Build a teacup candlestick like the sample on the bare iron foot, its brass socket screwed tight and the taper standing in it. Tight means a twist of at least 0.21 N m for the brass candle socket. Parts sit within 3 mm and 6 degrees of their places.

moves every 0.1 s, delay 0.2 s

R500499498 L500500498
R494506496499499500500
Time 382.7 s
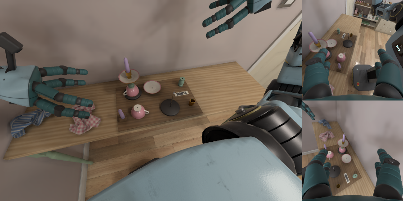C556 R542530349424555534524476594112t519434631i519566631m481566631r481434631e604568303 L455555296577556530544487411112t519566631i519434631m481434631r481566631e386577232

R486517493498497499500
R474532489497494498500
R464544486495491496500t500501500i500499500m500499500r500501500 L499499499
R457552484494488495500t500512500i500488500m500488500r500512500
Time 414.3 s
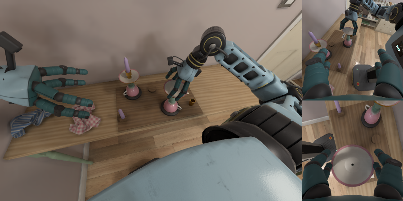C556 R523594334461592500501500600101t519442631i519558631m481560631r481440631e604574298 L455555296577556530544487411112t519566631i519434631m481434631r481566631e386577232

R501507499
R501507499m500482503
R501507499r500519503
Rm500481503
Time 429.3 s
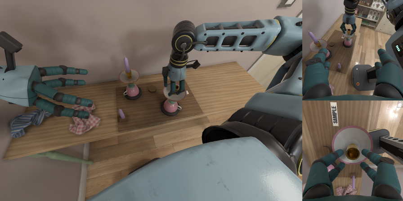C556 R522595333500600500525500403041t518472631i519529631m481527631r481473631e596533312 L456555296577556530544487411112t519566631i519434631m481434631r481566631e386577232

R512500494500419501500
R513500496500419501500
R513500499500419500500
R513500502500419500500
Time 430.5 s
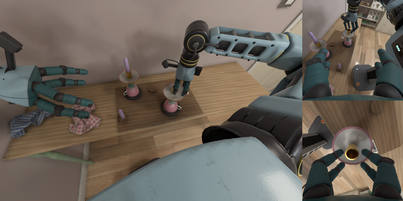C556 R531595334500600500516500599041t518472631i519529631m481528631r481472631e603543307 L455555296577556530544487411112t519566631i519434631m481434631r481566631e386577232

R493499508500423501500t500510500i500489500m500490500r500510500
R494499505501444500500t500507500i500493500m500494500r500506500
R496499503501469500500t500504499i500493498m500494499r500506499
Rt500506498i500489496m500491497r500509497
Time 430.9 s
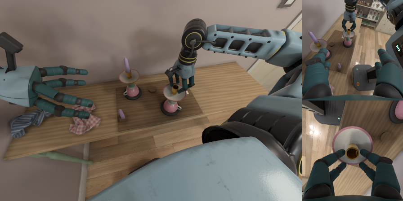C556 R530595337500600499435501576031t518477631i519524631m481523631r481477631e601541309 L455555296577556530544487411112t519566631i519434631m481434631r481566631e386577232

Rt500509496i500484494m500487495r500513495
Rt500510496
Rt500512496i500483494m500490496r500510496
R500499499m500495498r500505498
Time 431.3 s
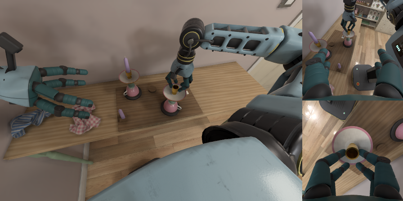C556 R529595338500600500417500556025t518479631i519520631m481513629r481487629e600539310 L455555296577556530544487411112t519566631i519434631m481434631r481566631e386577232

hold
R501499498500504500500m500498500
R503499496500524500500e503506498
R506499493500548500500e504508496
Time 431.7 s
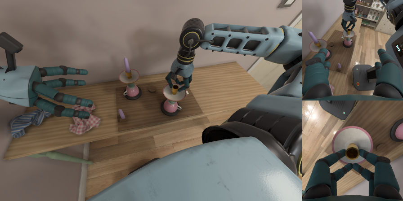C556 R529595338500600500417500556024t518480630i519520631m481507626r481493626e600539310 L455555296577556530544487411112t519566631i519434631m481434631r481566631e386577232

R507499490500567500500t500510497i500486495m500499500r500500501e507511494
R506499488500576500500i500485495r500501500
R503499487500580500500t500512497i500483494m500497499r500503499
R501499487500581500500
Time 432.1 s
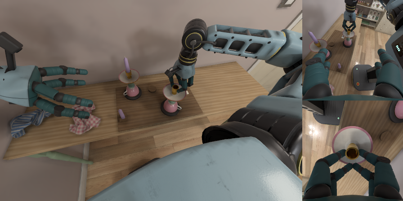C556 R531595337500600500452500588024t518480630i519520631m481507627r481493627e602541308 L455555296577556530544487411112t519566631i519434631m481434631r481566631e386577232

R498499487500581500500
R495499487500581500500
R492499489500581500500
R490499491500582500500e494493506
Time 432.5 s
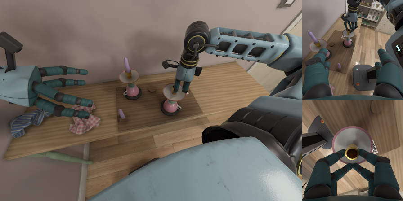C556 R531595333500600500536500593024t518479631i519519631m481507627r481493627e603543307 L455555296577556530544487411112t519566631i519434631m481434631r481566631e386577232

R489499493500582500500
R488499495500582500500
R487499499500581500500
R487499502500581500500
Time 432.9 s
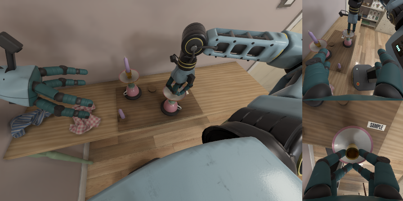C556 R528595330500600500595500532024t518480631i519520631m481507627r481493627e602541308 L455555296577556530544487411112t519566631i519434631m481434631r481566631e386577232

R488499504500581500500e488485509
R490499506500581500500e489488508
R492499509500581500500e490490507
R494499511500581500500e491491506
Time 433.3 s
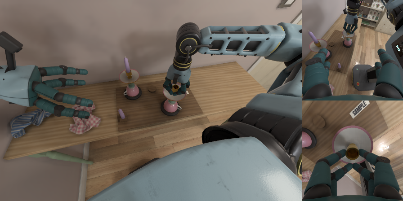C556 R524595330500600500585500448024t518480631i519520631m481507627r481493627e599537311 L455555296577556530544487411112t519566631i519434631m481434631r481566631e386577232

R496499512500582500500e492492505
R499499512501582499500e494493504
R502499512501581499500
R504499512500581499500
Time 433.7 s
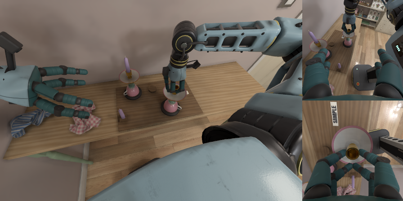C556 R522595334500600499515499401024t518480631i519520631m481507627r481493627e596534313 L456555296577556530544487411112t519566631i519434631m481434631r481566631e386577232

R507499511500581500500
R509499509500581500500e504502497
R511499506500581500500e506506496
R512499504500577499500t500508497i500487495m500498499r500502499
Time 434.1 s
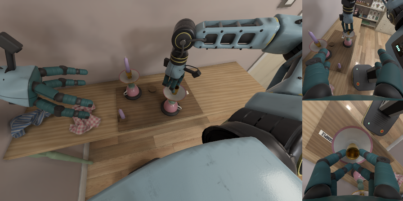C556 R523595337500600500442500418024t518480631i519520631m481507627r481493627e595532313 L456555296577556530544487411112t519566631i519434631m481434631r481566631e386577232

R509499501500556499500t500503499i500495499m500499500r500501500
R505499500500527499500t500499500i500501500m500501500r500499500
R498499499500488500500t500497500i500503500m500503500r500497500
R493499498500455500500t500495500i500505500m500505500r500495500
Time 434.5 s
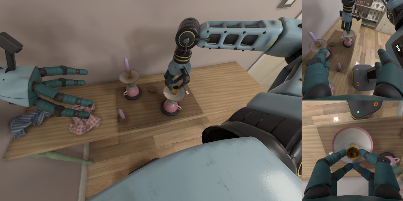C556 R526595339500600500400500491025t518480631i519521631m481507627r481493627e597534311 L456555296577556530544487411112t519566631i519434631m481434631r481566631e386577232

R490499495500434500500t500490500i500509500m500515503r500485503e492495506
R489499493501424500500t500494500i500505499m500516503r500484503
R490500490500420501500i500502500m500515503r500485503
R492499488500419501500
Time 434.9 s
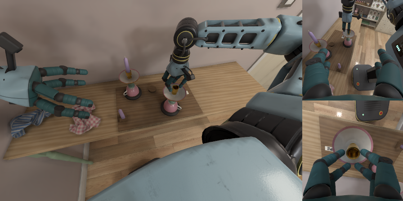C556 R525595338500600500413500450038t518473631i519527631m481515628r481485628e596533312 L455555296577556530544487411112t519566631i519434631m481434631r481566631e386577232

R495499487500419501500m500506501r500495501
R498499486500419500500r500497501e502505501
R501500486500419500500
R504500486500419500500
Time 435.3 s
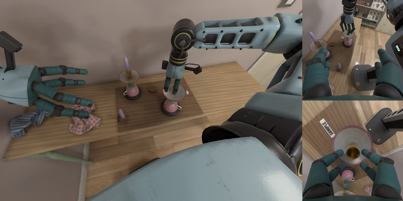C556 R522595335500600500482500402041t518471631i519528631m481527631r481474631e595532313 L456555296577556530544487411112t519566631i519434631m481434631r481566631e386577232

R507500487500419501500
R509499488500419501500
R511499491500419500500
R512499494500419500500
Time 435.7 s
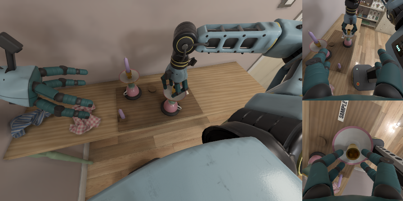C556 R523595331500600500564500423040t518471631i519528631m481528631r481472631e597535312 L456555296577556530544487411112t519566631i519434631m481434631r481566631e386577232

R513500497500419500500e509515493
R513500499500419500500
R513500502500419500500
R512500504500419500500
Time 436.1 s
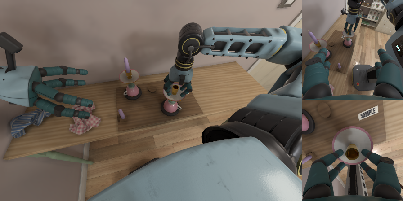C556 R527595330500600500600500500040t518471631i519528631m481528631r481472631e600538310 L455555296577556530544487411112t519566631i519434631m481434631r481566631e386577232

R510499507500419500500
R508499509500419500500
R506499511500419500500
R504500511500419500500
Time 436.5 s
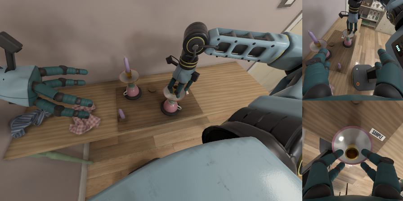C556 R530595331500600500565500576040t518471631i519528631m481528631r481472631e603542307 L455555296577556530544487411112t519566631i519434631m481434631r481566631e386577232

R501500511500419500500e497499504
R498500511500419501500t501505500i500494500m500495500r500505500
R495499510500419501500
R493499509500423501500t500510500i500489500m500490500r500511500
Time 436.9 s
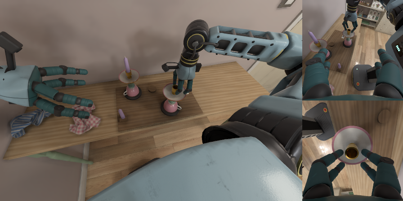C556 R532595335500600500494500600040t518471631i519528631m481528631r481472631e603542307 L455555296577556530544487411112t519566631i519434631m481434631r481566631e386577232

R494499506501444500500t500507500i500494500m500494500r500506500
Rt500504499i500493498m500494499r500507498
Rt500506497i500488495m500491496r500510496
R499500499500497500500t500509496i500483493m500487495r500514494
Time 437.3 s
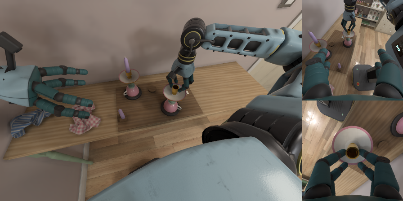C556 R530595338500600500420500560026t519479631i519521632m481520631r481481631e601540309 L455555296577556530544487411112t519566631i519434631m481434631r481566631e386577232

R500499499
Rt500511497i500483494m500491497r500508497
Rm500496499
Rr500502500
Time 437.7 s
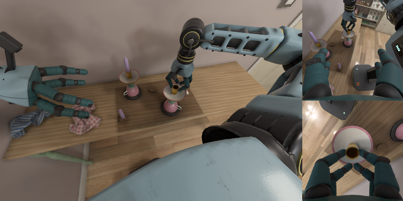C556 R530595338500600500417500555024t519479630i519519631m481508627r481493626e600540310 L455555296577556530544487411112t519566631i519434631m481434631r481566631e386577232

R501499498500504500500
R503499496500524500500
R506499493500548500500
R507499490500567500500
R506499487500576500500
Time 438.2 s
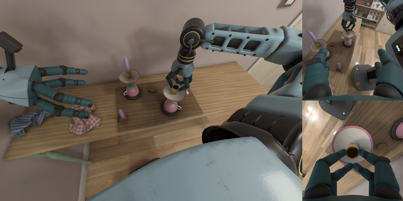C556 R530595338500600500420500560024t519480630i519520631m481508627r481494626e601540309 L455555296577556530544487411112t519566631i519434631m481434631r481566631e386577232

R503499486500579500500
R500499486500581499500
R497499486500581499500e501504501
R495499487500582500500e499501501
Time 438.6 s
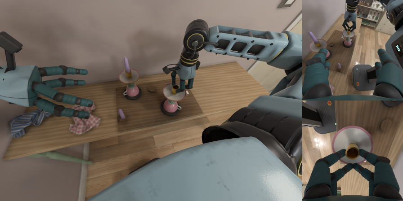C556 R532595335500600500482500598024t519480630i519520631m481508627r481494627e603542307 L455555296577556530544487411112t519566631i519434631m481434631r481566631e386577232

R492500488500581500500e498498503
R490499490500581500500
R488499493500581500500
R487499495500582500500
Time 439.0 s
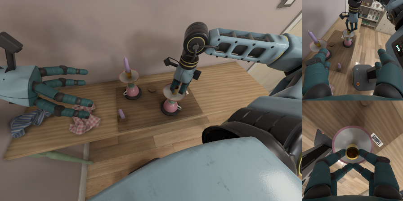C556 R530595331500600500564500577024t519480630i519519631m481508627r481494627e603543307 L455555296577556530544487411112t519566631i519434631m481434631r481566631e386577232

R486499498500582500500
R486500501500582500500e488486510
R487500504500581500500e487487510
R489500507500581500500e487488509
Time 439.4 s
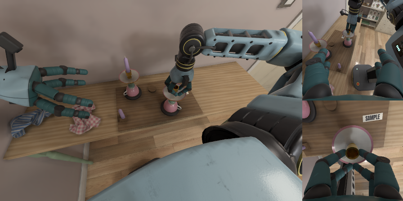C556 R527595329500600500600500500024t519480630i519519631m481508627r481494627e600539310 L455555296577556530544487411112t519566631i519434631m481434631r481566631e386577232

R491499510500581500500e489487507
R493500511500581500500e490489506
R496500513501581500500e492492505
R499500513501581499500e494494504
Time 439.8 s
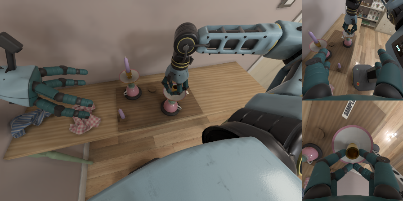C556 R523595331500600500564500423024t519480630i519520631m481508627r481494627e597535312 L455555296577556530544487411112t519566631i519434631m481434631r481566631e386577232

R502499513500581499500e497496502
R505500512500581500500e499498500
R508500511500581500500e502500498
R510500509501581500500e503502497
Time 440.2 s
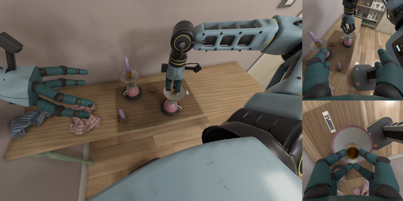C556 R522596335500600500482500402024t519480630i519520631m481508627r481494627e595533313 L455555296577556530544487411112t519566631i519434631m481434631r481566631e386577232

R512499507500581499500e506504496
R512500504500577499500t500507498i500486496
R509500502500556500500t500502500i500495499m500499500r500501500
R505499500500527500500t500499500i500501500m500501500r500499500
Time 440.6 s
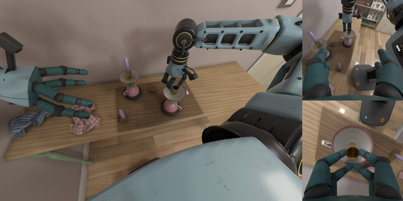C556 R525596339500600500413500450024t519480630i519520631m481508627r481494627e596533312 L456555296577556530544487411112t519566631i519434631m481434631r481566631e386577232

R498500498500488500500t500497500i500503500m500503500r500497500
R493500497500456500500t500495499i500505499m500505500r500495500
R490500495500434500500t500491500i500508500m500514503r500484503
R489499492501423500500t500494501i500506500m500515504r500483504e492496506
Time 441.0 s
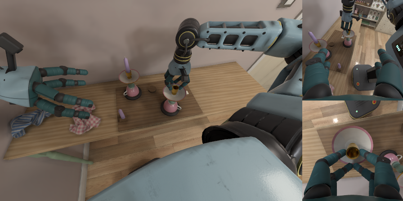C556 R526596339500600500400500490028t519479631i519522632m481509627r481493627e597534311 L455555296577556530544487411112t519566631i519434631m481434631r481566631e386578232

R491499489500420500500t500497501i500503500m500514503r500485503e495499505
R493499488500419501500m500509502r500491502e497501503
R495499487500419501500t500501500r500495501e499502501
R497499486500419501500m500503501r500497501e501503500
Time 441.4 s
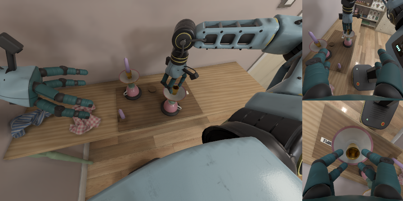C556 R524596338500600500426500433041t519471631i519528631m481520630r481480630e595533313 L456555296577556530544487411112t519566631i519434631m481434631r481566631e386577232

R501499486500419500500e505505498
R504499486500419500500e506507497
R507500487500419500500m500501500e509510495
R509500489500419500500
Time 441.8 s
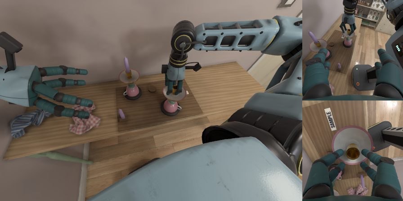C556 R522595334500600500515500401040t519472631i519528631m481527631r481473631e596533313 L456555296577556530544487411112t519566631i519434631m481434631r481566631e386577232

R511500491500419500500
R512499494500419500500
R513500496500419500500
R513500499500419500500
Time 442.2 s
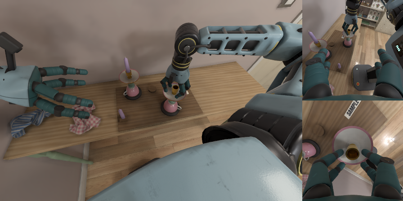C556 R524595330500600500585500448040t519472631i519528631m481528631r481473631e598537311 L455555296577556530544487411112t519566631i519434631m481434631r481566631e386577232

R512500502500419500500
R512499504500419500500
R510499507500419500500
R509500509500419500500e502508498
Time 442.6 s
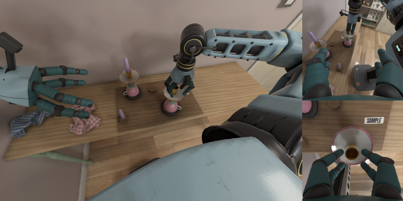C556 R528596330500600500598500521040t519472631i519528631m481528631r481473631e602541308 L455555296577556530544487411112t519566631i519434631m481434631r481566631e386577232

R506499511500419500500e501505500
R503500512500419500500
R500499512500419500500
R498499512500419500500t500505500i500495500m500495500r500505500
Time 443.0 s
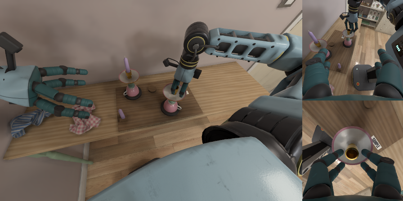C556 R531596333500600500537500593040t519472631i519528631m481528631r481473631e603543307 L455555296577556530544487411112t519566631i519434631m481434631r481566631e386577232

R495499510500419500500
R493499508500423500500t500511500i500489500m500489500r500511500
R494500505500444500500t500504500i500496500m500496500r500503500
Rt500504498i500494498m500493498r500507498
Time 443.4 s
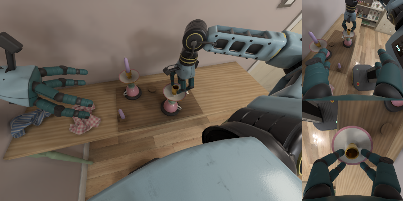C556 R531595337500600500452500588034t519475631i519525631m481525631r481475631e602542308 L455555296577556530544487411112t519566631i519434631m481434631r481566631e386577232

Rt500507497i500489496m500490496r500510496
Rt500510496i500484494m500486494r500514494
Rm500489496r500511496
Rt500511497i500484495m500492497r500508497
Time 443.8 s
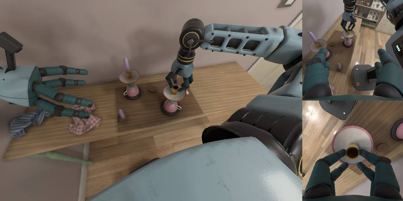C556 R530596338500600500417501557026t519479631i519521631m481519631r481481630e600539310 L455555296577556530544487411112t519566631i519434631m481434631r481566631e386577232

Rt500507498i500489497m500501501r500499501
Rt500504500i500493499m500506503r500494503
R500499498500505500500i500493498
R503499496500525500500
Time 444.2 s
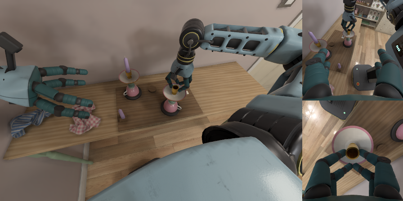C556 R530596338500600500417501555024t519480630i519520631m481507626r481493626e600539310 L455555296577556530544487411112t519566631i519434631m481434631r481566631e386577232

R506499493500548500500t500505499
R507499490501567500500e507512494
R506499487501576500500t500506498i500491497m500499499r500501499
R503499486500580500500t500508498i500489497m500497499r500503499
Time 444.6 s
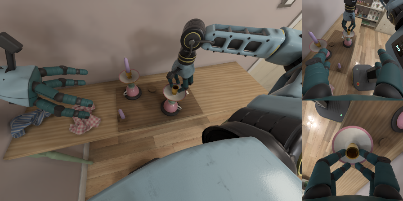C556 R531596337500600500436500577025t519479631i519521631m481513629r481487629e601540309 L455555296577556530544487411112t519566631i519434631m481434631r481566631e386577232

R500499486500581500500t500509497i500487496m500495498r500505498
R497499486500581500500i500486495m500494498r500506498
R494499487500581500500t500511497i500484495m500494498r500506498
R492499488500581500500t500511496i500484494m500495498
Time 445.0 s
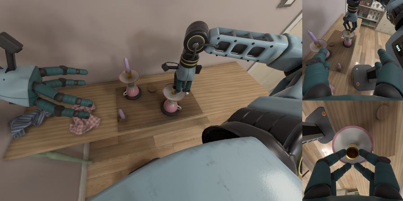C556 R531596334500600500515500599025t518480631i519520631m481510628r481490628e603543307 L455555296577556530544487411112t519566631i519434631m481434631r481566631e386577232

R490499490500582500500
R488499493500582500500m500498499e491490508
R487499495500582500500e490489509
R486499498500581500500e489488510
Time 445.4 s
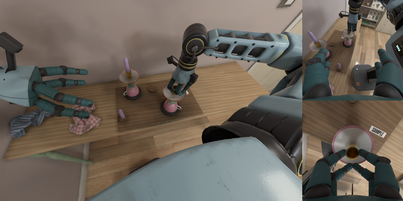C556 R530596330500600500579500561024t518480631i519520631m481507627r481493627e603542308 L455555296577556530544487411112t519566631i519434631m481434631r481566631e386577232

R486499501500581500500
R487499504500581500500
R489499507500581500500
R491499509501581500500e489488507
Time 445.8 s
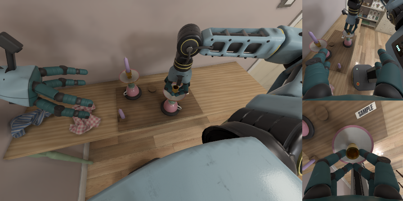C556 R525596330500600500595500468024t518480631i519521631m481507627r481493627e600538310 L455555296577556530544487411112t519566631i519434631m481434631r481566631e386577232

R493499511501581500500e490490506
R496499512500582500500e492493505
R499499513500582500500e493494504
R502499513500582500500e496495502
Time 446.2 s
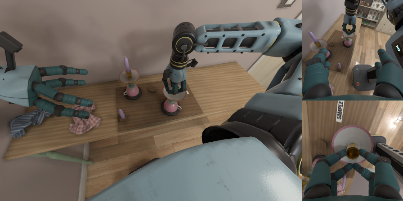C556 R522596333500600500536500407024t518481630i519521631m481507627r481493627e596534313 L456555296577556530544487411112t519566631i519434631m481434631r481566631e386577232

R505499512500581499500e499497500
R507499510500581499500e501499499
R510499509500581499500e504502497
R512499506501581499500i499482494r500502499e506505496
